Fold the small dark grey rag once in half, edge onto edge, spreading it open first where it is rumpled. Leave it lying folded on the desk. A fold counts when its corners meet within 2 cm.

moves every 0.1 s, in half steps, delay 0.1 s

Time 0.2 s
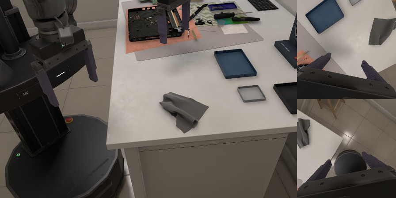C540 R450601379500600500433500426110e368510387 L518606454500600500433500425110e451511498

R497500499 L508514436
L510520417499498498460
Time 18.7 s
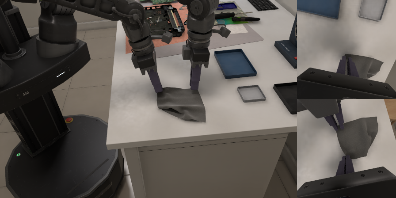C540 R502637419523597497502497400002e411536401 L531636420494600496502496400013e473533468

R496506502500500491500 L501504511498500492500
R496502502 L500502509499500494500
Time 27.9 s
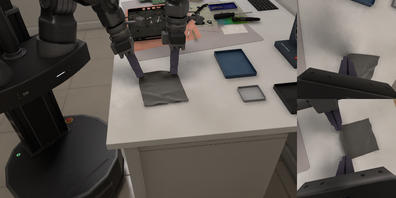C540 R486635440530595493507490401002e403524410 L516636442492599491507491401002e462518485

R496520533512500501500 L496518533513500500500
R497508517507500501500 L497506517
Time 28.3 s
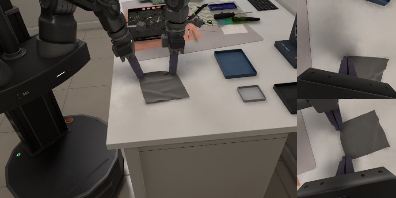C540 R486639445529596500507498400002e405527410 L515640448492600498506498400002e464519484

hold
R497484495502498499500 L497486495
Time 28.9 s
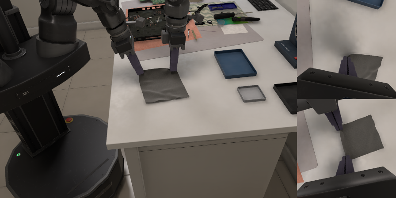C540 R487633443529596503507500400002e403525406 L516634445492600498507499400002e462518484

R505466466513500500500 L505468466509500500500
R505472462516500501500 L505472462509500500500
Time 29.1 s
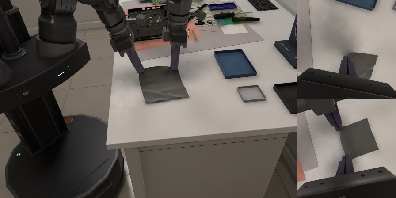C540 R487629439529595506507504400002e401524402 L517630442491600501507502400002e462518482

R507476456516500501500 L506478459509500500500
R507486456514500502500 L508486458507500501500
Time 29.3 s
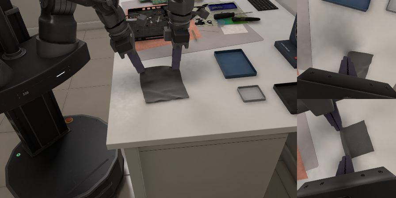C540 R488626434529595512507511401002e400524396 L518628437491600504507505400002e462519479

R509494455514500502500 L507496456507500501500
R509506455514500502500 L507506456507500501500
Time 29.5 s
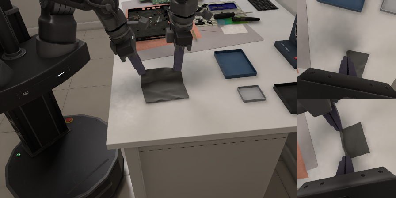C540 R489625429528595517507516402002e398526390 L519626433491599507507508401002e464521475

R506514454513500500500 L507512456506500499500
R505518457513500500500 L506518459506500499500
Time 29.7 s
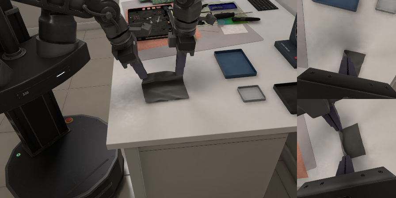C540 R491626424527594522507521403002e398528385 L520628428490599510507511401002e465524470

R506522459513500500500 L507522461506500499500
R507524461513500500500 L507524461506500499500
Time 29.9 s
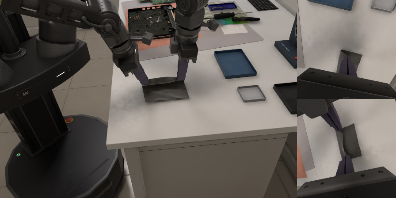C540 R492628420527592527507526404002e398531381 L521630423490599513507513401002e467527465

R505526462512500501500 L506524463506500499500
R505524466509500500500 L505522469
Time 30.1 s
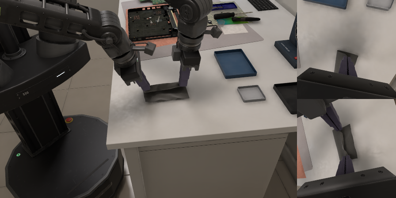C540 R493631415527591532507531405002e398535376 L522633419490598515507516402002e468532460

R504520476 L502518477502500499500
R501510488502502499500 L501510488
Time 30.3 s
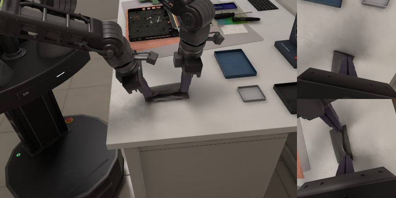C540 R493634412527590534507534406002e399539373 L523636416490598517507517402002e470536457

hold
R497498499500500500500
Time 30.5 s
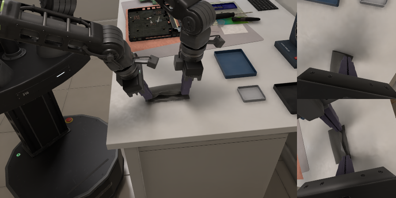C540 R494635411527590535506534406002e399540372 L523636415490598517507518402002e470537455

hold
hold
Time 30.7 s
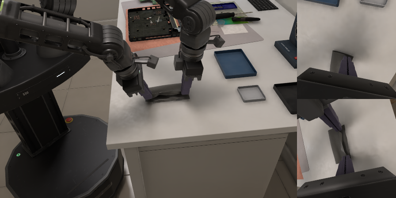C540 R494635411527590535506534406002e399540372 L523636415491598517507517402002e470537455

R498502501 L498500496
R500506500 L497504490
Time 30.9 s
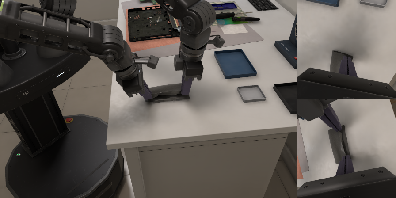C540 R494635411527590535506534406002e399540372 L523636415491598517507517402002e470537455

R502508499 L498506487
R501508497 L499508489
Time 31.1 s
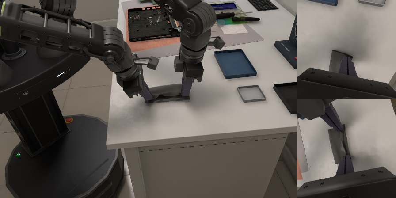C540 R494636411527590535506534406002e399541372 L523637413490598517507517402002e470538454

R499508498 L499508489
R499506498 L498508492
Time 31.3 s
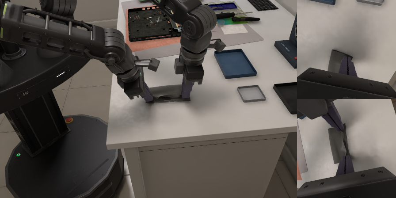C540 R494637410527590535507534406002e400541372 L523638412490598517507517402002e470540453

L498504496
hold
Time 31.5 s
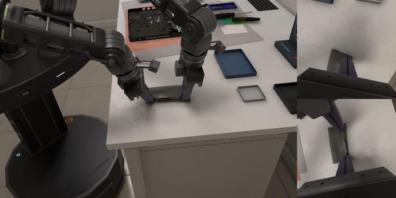C540 R494638410527590534507534406002e400542372 L523639411490598517507517402002e471541452

hold
R497498499500500500510 L498498501500500500515
L498498501500500500510
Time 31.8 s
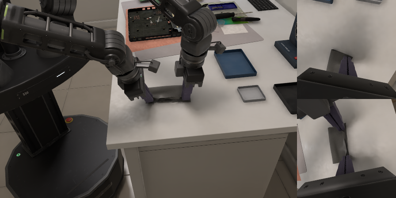C540 R494638410527590534507534406002e400542372 L523639411491598517507517402002e471541452

hold
R498496501
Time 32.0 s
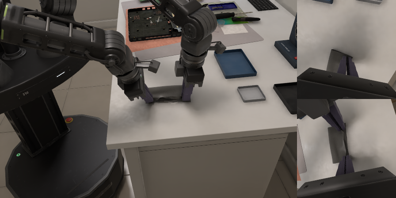C540 R494638410527590534507534406006e400542372 L523639411490598517507517402011e471541452

hold
R498498501
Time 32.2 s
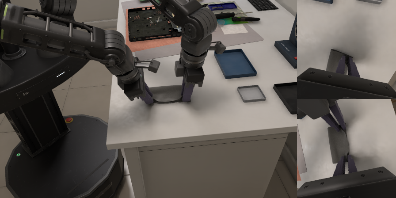C540 R494638410527590535506534406012e400542372 L523639411490598517507517402012e471541452

hold
R497498499 L498496501
R495494498500500500504 L499494498
R493484495 L497494490
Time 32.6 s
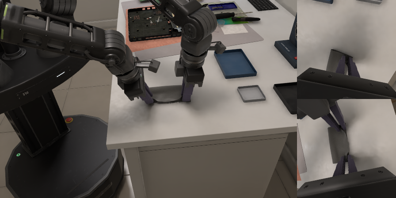C540 R494638410527590534506534406012e400542372 L523639411490598517507517402012e471541452

R489474487500500500510 L495492480
R481462480498500501500 L496484478499502498500
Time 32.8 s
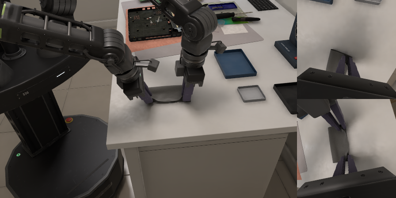C540 R494636409527590534506534406012e399541371 L523639410491598517507517402012e471541452

R472450476496500502521 L498472479496502497507
R460444478490498507500 L498456487494500496500
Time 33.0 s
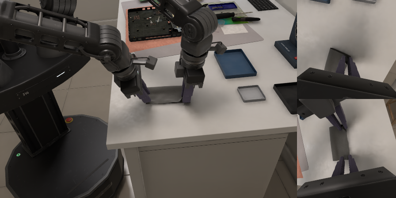C540 R492632407526590534506533406020e396539371 L523637407491598516507517402012e470542451

R453446477486496512514 L498444501490500494518
R446448478482496513500 L505440529488500495500
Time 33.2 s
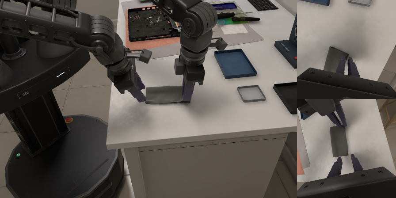C540 R488626404524592531506531405033e393534371 L523633406492599514507515401012e469539452

R444448477482498513513 L513442554491500496526
R446450478483498515500 L519446569491500496500
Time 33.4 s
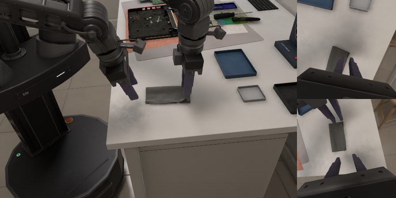C540 R482621402520595525506525403043e389529373 L523626408495599510507510401024e467533456

R448452477483498515508e478474513 L519448573493500495520
R454460480484498512500 L520450575493500495500
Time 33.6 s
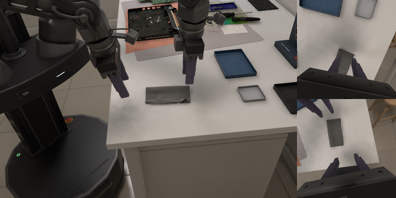C540 R476615399515597519505519402054e386524376 L526621416497600506507507400041e466527464

R464470487488498508500 L518452572494500496510
R481482494494498505500 L514460560495500498500
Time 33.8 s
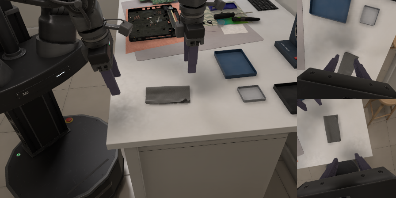C540 R471611396511599513505513401060e383522377 L528615424499600504507504400053e464522471

L510470547496500497500
R497500499 L504482525
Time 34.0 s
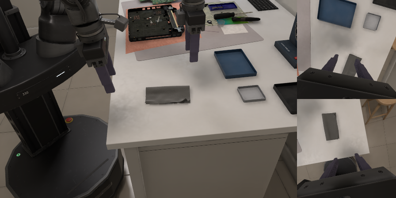C540 R469608396509599511506510401060e382520378 L530611431500600501507501400059e462519476

L499492507500500500500
hold
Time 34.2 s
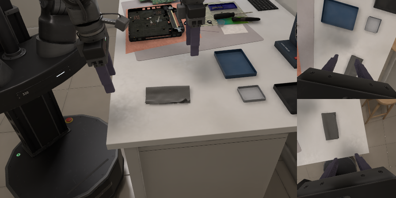C540 R469608396508599511506510401060e382521378 L531609434501600500507500400059e461518479

hold
hold
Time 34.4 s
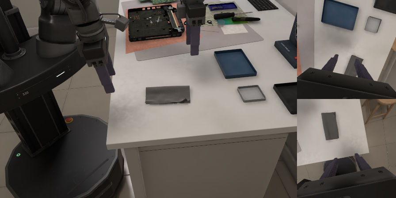C540 R469608396508599511506510401060e382521378 L531609434501600500507500400059e461518478

hold
hold
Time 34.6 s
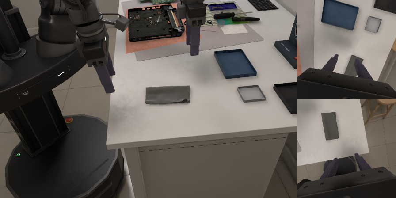C540 R469608396508599511506510401060e382521378 L531609434501600500507500400059e461518478

hold
hold
